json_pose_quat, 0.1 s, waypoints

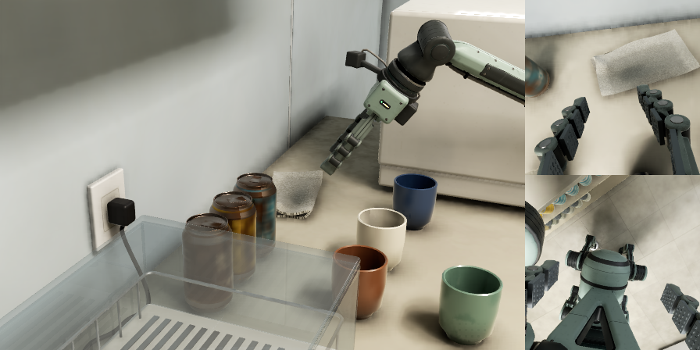R 407 15 223, 0 0 -100, 0 -100 0, 116. L 643 544 120, 42 41 -81, 76 -65 7, 62. Camera -254 1060 491, 85 -36 -37, -39 -92 1
{"right": {"position": [0.407, 0.015, 0.223], "rotation": [0.001, -1.000, -0.001, 0.000], "gripper": 0.116}, "left": {"position": [0.643, 0.544, 0.120], "rotation": [0.098, -0.859, -0.410, -0.291], "gripper": 0.062}}

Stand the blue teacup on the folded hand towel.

{"left": {"position": [0.643, 0.545, 0.119], "rotation": [0.097, -0.859, -0.410, -0.291]}}
